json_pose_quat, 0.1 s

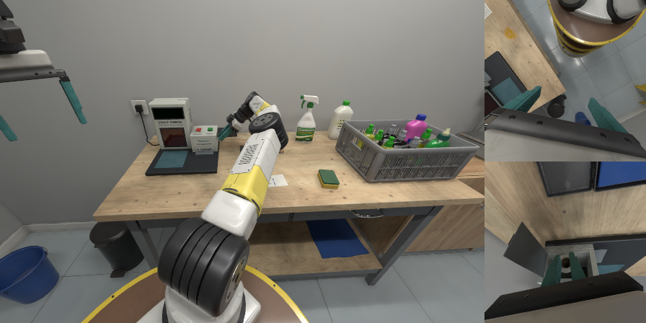R 607 -672 75, 56 37 -74, -70 69 -19, 19. L 508 -72 357, 0 0 -100, 0 100 0, 110. Camera -77 -69 521, 55 -62 -56, -75 -66 0
{"right": {"position": [0.607, -0.672, 0.075], "rotation": [0.358, -0.390, 0.847, 0.054], "gripper": 0.019}, "left": {"position": [0.508, -0.072, 0.357], "rotation": [0.001, -0.001, -1.000, -0.001], "gripper": 0.110}}

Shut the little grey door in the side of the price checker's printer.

{"right": {"position": [0.613, -0.667, 0.074], "rotation": [0.357, -0.390, 0.847, 0.053]}, "left": {"rotation": [0.001, 0.000, -1.000, 0.000]}}
